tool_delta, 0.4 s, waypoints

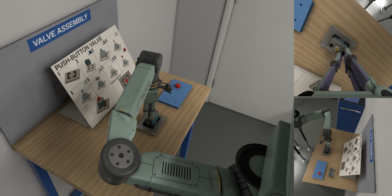R 23 684 671, 0 100 0, 12 0 -99, 9. Base. Camera 1628, 2 67 74, 100 -3 0

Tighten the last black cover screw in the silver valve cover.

R501503500500500439515 B500500500
